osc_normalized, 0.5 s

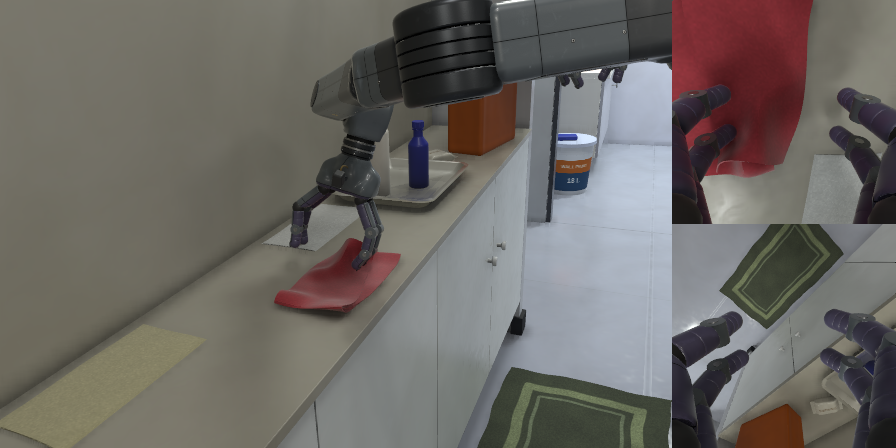R 644 -40 1124, 0 0 -100, 0 100 0, 79, tips 22 -49 176, 22 49 176, -22 49 176, -22 -49 176. L 531 614 887, -5 36 -93, 60 76 26, 104, tips 22 61 176, 22 -62 176, -22 -61 175, -22 61 176. Camera -434 884 1320, 89 -26 -36, -31 -95 -7

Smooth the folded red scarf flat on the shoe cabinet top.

[0.000, 0.000, 0.000, 0.000, 0.000, 0.000, -0.06, 0.000, 0.000, 0.000, 0.000, 0.000, 0.000, 0.000, 0.000, 0.000, 0.000, 0.000, 0.000, -0.038, -0.060, -0.004, 0.000, 0.000, 0.000, -0.37, 0.000, 0.000, 0.000, 0.000, 0.000, 0.000, 0.000, 0.000, 0.007, 0.000, 0.000, 0.000]
